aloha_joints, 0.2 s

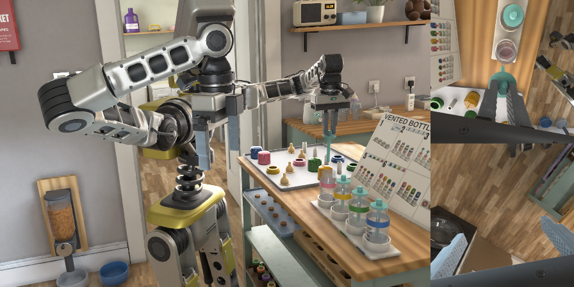R joints -3 112 34 113 -57 108 -145, 304 -353 367, 0 0 -100, 0 100 0, 110. L joints 90 60 -68 117 -79 111 5, 370 254 261, -1 1 -100, -81 -59 0, 14. Torso joints 486. Base. Camera 647 -977 598, -47 83 -28, 88 48 -6
[1.576, 1.051, -1.181, 2.039, -1.383, 1.931, 0.080, 0.13, -0.047, 1.950, 0.594, 1.965, -0.988, 1.877, -2.532, 1.00, 0.486, 0.000, 0.000, 0.000]

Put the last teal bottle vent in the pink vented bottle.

[1.611, 1.012, -1.270, 2.030, -1.398, 1.864, 0.106, 0.00, -0.047, 1.948, 0.593, 1.967, -0.988, 1.876, -2.530, 1.00, 0.486, 0.000, 0.000, 0.000]
